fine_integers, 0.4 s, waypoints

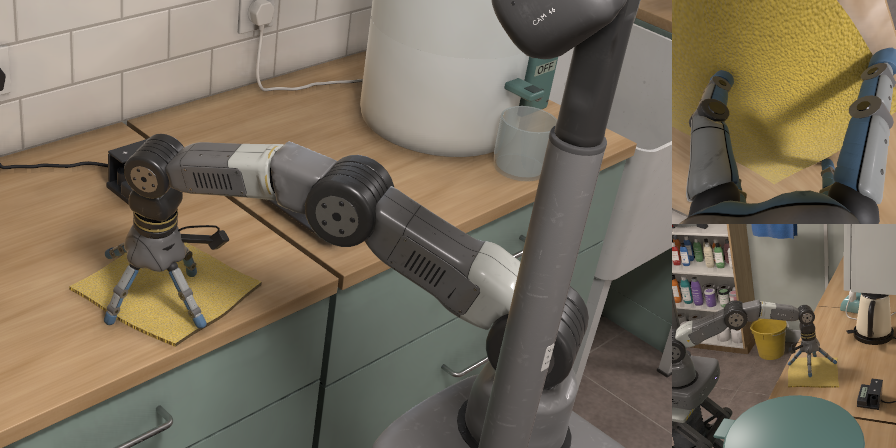R 523 208 12, 10 -7 -99, -12 99 -8, 126, tips 0 -72 123, 96 0 109, 0 80 120, -95 0 109. Camera -547 958 986, 59 -61 -54, -67 -74 10
52260,20847,1215,-1898,30348,-1101,12610,0,-7230,12313,9580,0,10898,0,8021,11959,-9540,0,10935

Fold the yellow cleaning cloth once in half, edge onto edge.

52401,20091,2584,-2035,30356,-1298,11432,0,-6150,12322,9617,0,10864,0,6171,12276,-9617,0,10864
